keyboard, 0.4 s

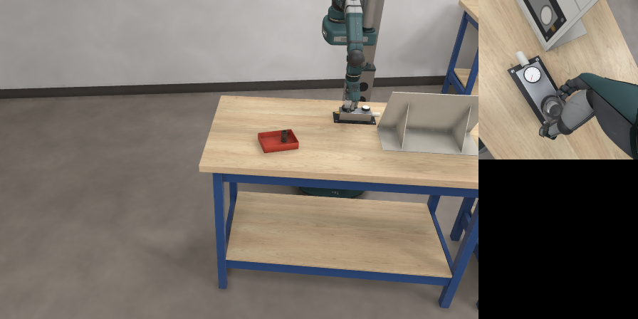R 518 1003 1899, -11 80 59, 15 60 -78, 75, tips 16 2 124, 21 92 125, 4 91 125. Base. Camera 1960, 0 58 82, 100 1 0

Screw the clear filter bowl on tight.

> d1 w1 q46
